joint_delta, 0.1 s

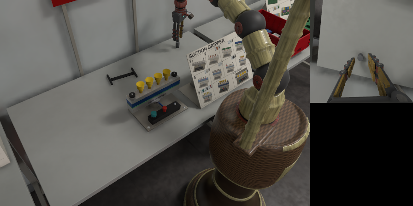R joints 23 56 15 46 0 63 -33, 769 -309 88, -1 1 -100, -18 98 1, 45. Torso joints 284. Base. Camera -195 831 1018, 50 -48 -72, -70 -72 -1

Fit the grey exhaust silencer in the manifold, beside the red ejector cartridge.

R502510500492498492499500 B500500500
